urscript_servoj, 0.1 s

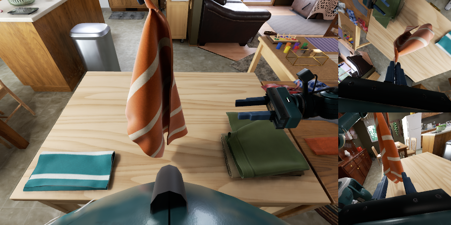R joints 88 75 -112 104 -4 51 -110, 416 -200 1094, 11 97 -21, 99 -12 0, 38. L joints 117 29 -72 99 99 -94 -82, 441 46 1355, 41 -26 -87, -29 87 -40, 4. Torso joints 495. Base. Head 0 48. Camera 108 0 1421, 67 0 -74, 0 -100 0
servoj([1.5296, 1.3162, -1.9537, 1.8229, -0.0723, 0.8939, -1.9205]) # right
rq_move(167) # right
servoj([2.0386, 0.5078, -1.2529, 1.7359, 1.7351, -1.6408, -1.4354]) # left
rq_move(246) # left
set_torso([0.495])
set_base([0.000, 0.000, 0.0000])
set_head([0.0007, 0.8372])

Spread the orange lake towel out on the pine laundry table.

servoj([1.4873, 1.2933, -1.9391, 1.7995, -0.0116, 0.9122, -1.9836]) # right
servoj([2.0390, 0.5129, -1.2507, 1.7513, 1.7225, -1.6350, -1.5483]) # left
rq_move(255) # left
set_head([0.0019, 0.8365])
